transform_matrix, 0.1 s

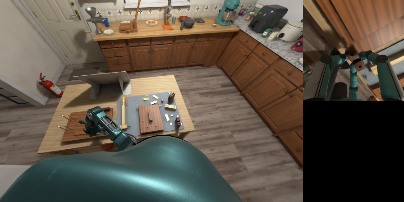R 181 444 99, 5 3 -100, 85 -53 2, 24, tips 0 -18 151, 22 12 152, -16 9 150. Base. Head 20 56. Camera 97 24 829, 52 19 -83, 34 -94 0
matrix: 0.526 0.849 0.048 0.181 0.849 -0.527 0.031 0.444 0.052 0.024 -0.998 0.099; gripper: 0.024; thumb: 0.000 -0.018 0.151; index: 0.022 0.012 0.152; middle: -0.016 0.009 0.150
base: 0.000 0.000 0.000
head: 0.348 0.979

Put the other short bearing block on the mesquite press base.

matrix: 0.526 0.849 0.049 0.181 0.849 -0.528 0.033 0.444 0.054 0.024 -0.998 0.095; gripper: 0.009; thumb: 0.000 -0.015 0.149; index: 0.010 0.006 0.147; middle: -0.011 0.006 0.148
